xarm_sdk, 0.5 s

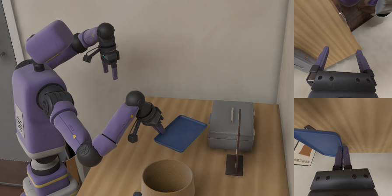R 335 -387 151, 51 -1 -86, -35 91 -22, 2. L 324 -50 247, 0 0 -100, 0 100 0, 68. Camera -287 -1362 950, 44 75 -50, 84 -54 -6
right.set_servo_cartesian([335.0, -387.4, 151.2, -166.0, 27.4, -152.6])
right.set_gripper_position(26)
left.set_servo_cartesian([324.0, -50.3, 247.0, 179.9, 0.0, -179.9])
left.set_gripper_position(850)

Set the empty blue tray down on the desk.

right.set_servo_cartesian([340.2, -374.2, 31.7, -164.3, 24.3, -147.5])
right.set_gripper_position(0)
left.set_servo_cartesian([323.8, -50.8, 247.0, 179.9, 0.0, -180.0])
